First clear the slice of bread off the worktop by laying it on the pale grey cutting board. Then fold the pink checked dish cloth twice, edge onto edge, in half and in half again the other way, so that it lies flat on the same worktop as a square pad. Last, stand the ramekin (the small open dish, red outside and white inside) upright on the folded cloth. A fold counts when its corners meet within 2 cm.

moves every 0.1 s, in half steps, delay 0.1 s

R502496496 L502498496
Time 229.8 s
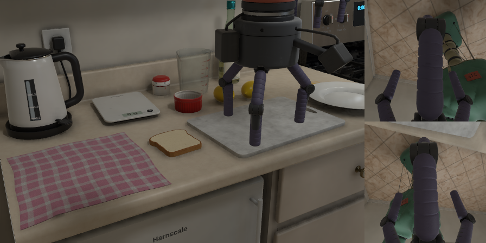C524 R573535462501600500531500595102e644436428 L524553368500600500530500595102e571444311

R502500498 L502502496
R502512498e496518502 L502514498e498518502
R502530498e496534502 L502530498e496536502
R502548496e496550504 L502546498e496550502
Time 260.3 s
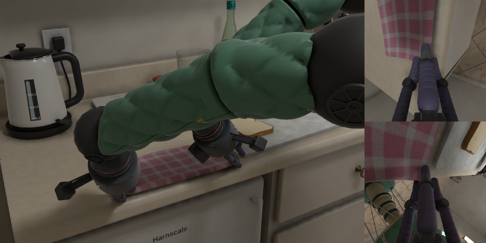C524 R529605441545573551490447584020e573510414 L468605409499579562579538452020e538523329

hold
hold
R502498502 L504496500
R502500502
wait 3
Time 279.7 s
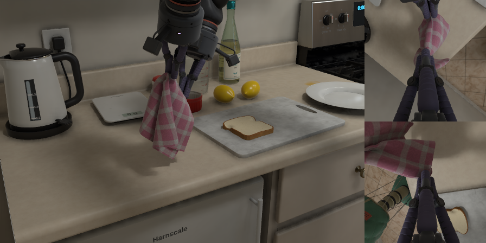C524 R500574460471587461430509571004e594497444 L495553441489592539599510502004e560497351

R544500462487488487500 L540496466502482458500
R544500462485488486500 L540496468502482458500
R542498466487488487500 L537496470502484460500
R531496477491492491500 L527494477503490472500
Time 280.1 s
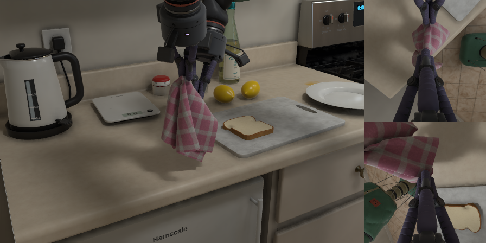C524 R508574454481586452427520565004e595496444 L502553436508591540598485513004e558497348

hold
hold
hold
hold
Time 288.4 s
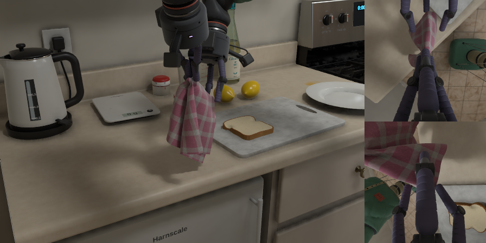C524 R510574452484585450426523563064e595496444 L503553434513590541597479515004e557496346

hold
hold
hold
hold
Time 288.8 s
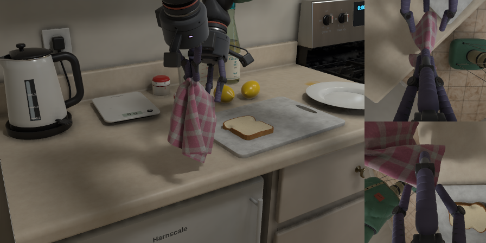C524 R510574452484585450426523563064e595496444 L503553434513590541597479515004e557496346

hold
hold
hold
hold
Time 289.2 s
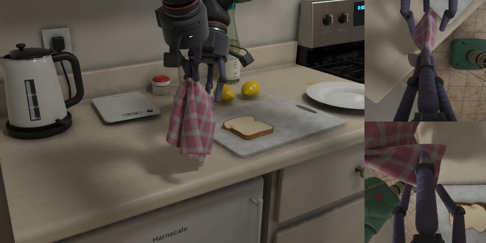C524 R510574452484585450426523563064e595496444 L503553434513590541597479515004e557496346

hold
hold
hold
hold
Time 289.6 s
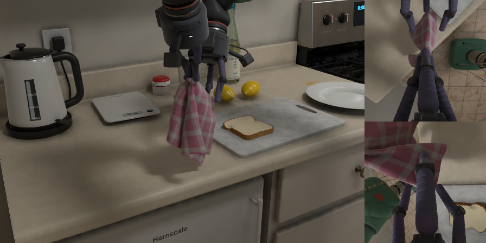C524 R510574452484585450426523563064e595496444 L503553434513590541597479515004e557496346

hold
hold
R502498500485500504500
R504500502473500509500
R505500507463500512500
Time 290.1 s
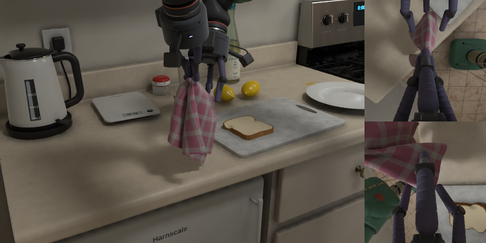C524 R510574452483584449426524563064e595497444 L503553434513590541597479515004e557496346

R503500508463500512500
R503502508461500512500
R503504508463500512500
R505508511473500509500
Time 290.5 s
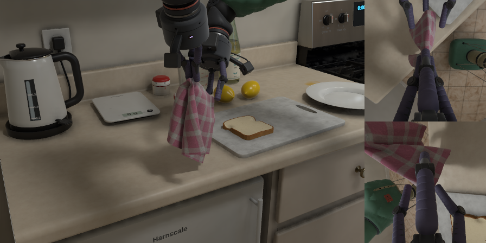C524 R510575453478569431424532556063e595505450 L504553434513590541597479515004e557496347

R505510511
R503508506
hold
hold
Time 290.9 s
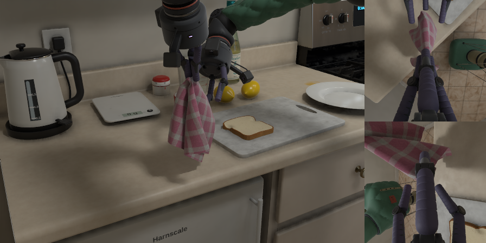C524 R510577455475559423423535552065e594512453 L503553434513590541597479515004e557496346

R502496496 L502498496
hold
hold
hold
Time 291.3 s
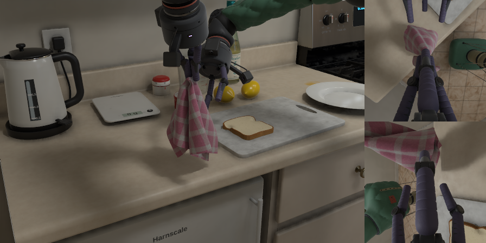C524 R510577455475559423423536552068e594512453 L503553434513590541597479515004e557496346

hold
hold
hold
hold
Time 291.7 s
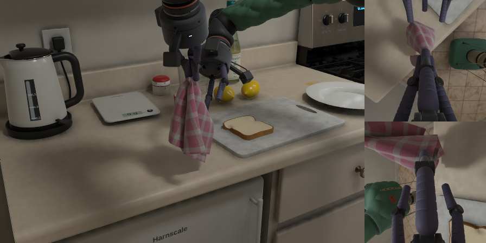C524 R510577455475559423423536552069e594512453 L503553434513590541597479515004e557496346

hold
hold
hold
hold
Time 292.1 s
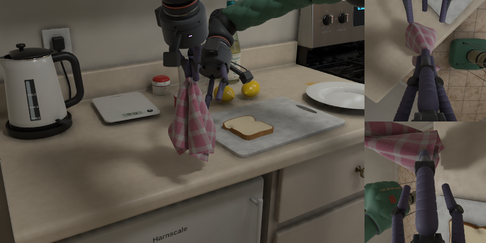C524 R510577455475559423422536552069e594512453 L503553434513590541597479515004e557496346

hold
hold
hold
hold
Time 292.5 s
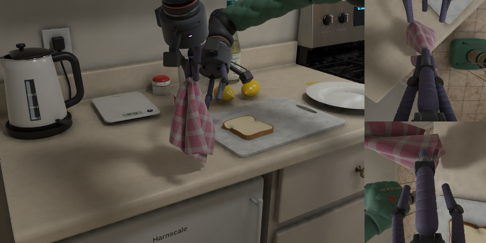C524 R510577455475559423422536552069e594512453 L503553434513590541597479515004e557496346

hold
hold
hold
hold
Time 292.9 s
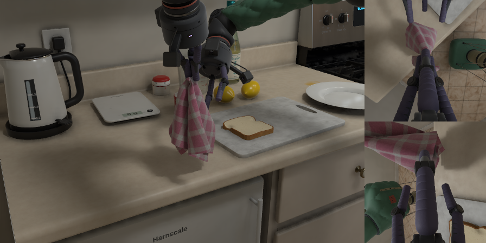C524 R510577455475559423422536552069e594512453 L503553434513590541597479515004e557496346

hold
hold
hold
hold
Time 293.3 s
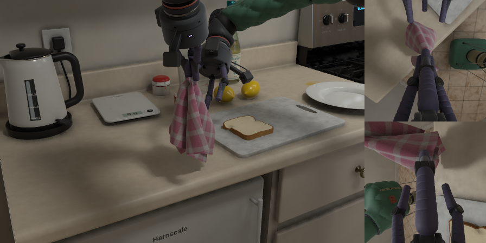C524 R510577455475559423422536552069e594512453 L503553434513590541597479515004e557496346

hold
hold
hold
hold
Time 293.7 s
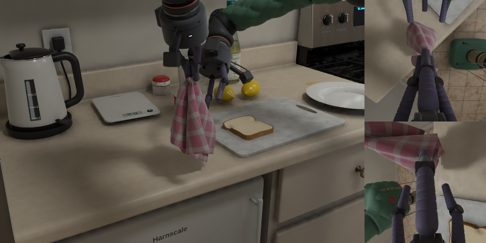C524 R510577455475559423422536552069e594512453 L503553434513590541597479515004e557496346

hold
hold
hold
hold
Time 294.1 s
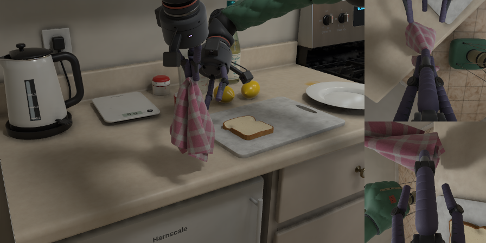C524 R510577455475559423422536552069e594512453 L503553434513590541597479515004e557496346

hold
hold
hold
hold
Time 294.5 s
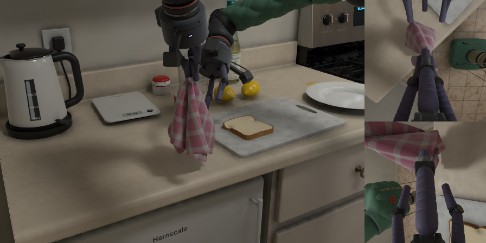C524 R510577455475559423422536552069e594512453 L503553434513590541597479515004e557496346

hold
hold
hold
hold
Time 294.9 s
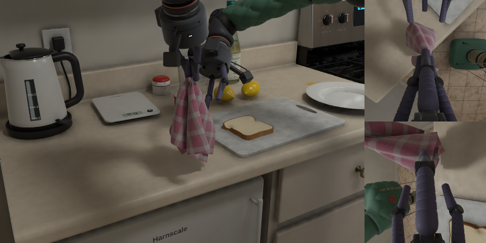C524 R510577455475559423422536552069e594512453 L503553434513590541597479515004e557496346

hold
hold
hold
hold
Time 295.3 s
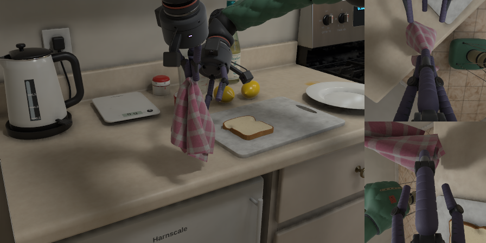C524 R510577455475559423422536552069e594512453 L503553434513590541597479515004e557496346

hold
hold
hold
hold
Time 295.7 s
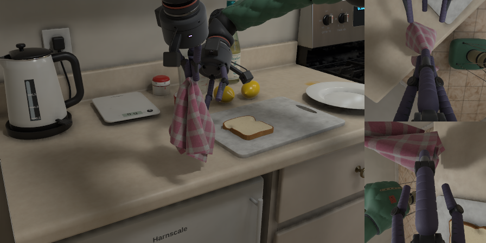C524 R510577455475559423422536552069e594512453 L503553434513590541597479515004e557496346

R502496496502500498500
R498490496505506488500
R494482495509512477505
R490474495511516471500
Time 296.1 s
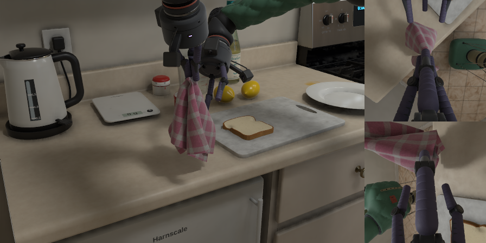C524 R509576455477562425427539556069e593511452 L503553434513590541597479515004e557496346

R490472497512518467510
R490472497512518467500
R488474495512518467500
R489484489511514471500
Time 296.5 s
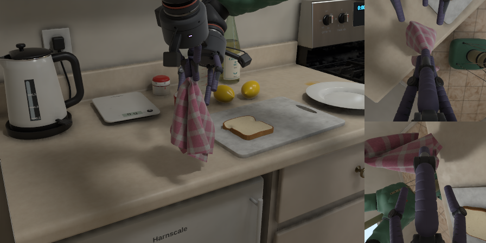C524 R508571455483572432442548566079e591509449 L503553434513590541597479515004e557496346

R492496481509512477500
R497508475505508487500
R501516474503504494500
R502512482
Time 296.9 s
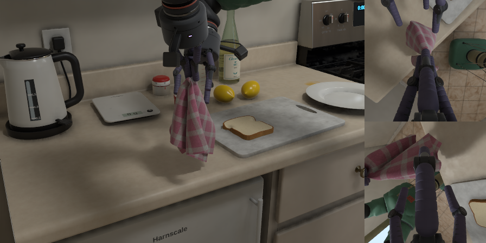C524 R506573452487576436452551571079e589508447 L503553434513590541597479515004e557496346

hold
R502498496
hold
hold
hold
